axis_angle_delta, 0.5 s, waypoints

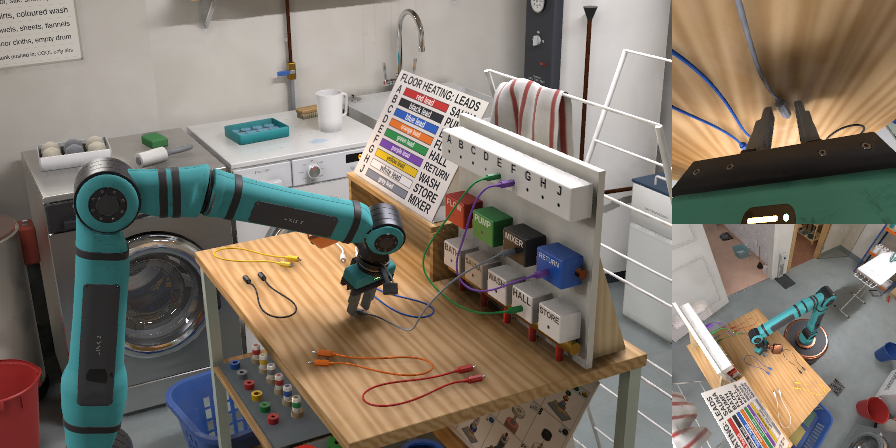R 638 -130 20, -4 38 -93, -99 -11 0, 29. Camera -379 -1627 932, 50 78 -37, 83 -56 -4

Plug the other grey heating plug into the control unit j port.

position: -0.1 -0.1 -0.6; rotation: -0.11 0.58 0.81 0.5; gripper: 0.0
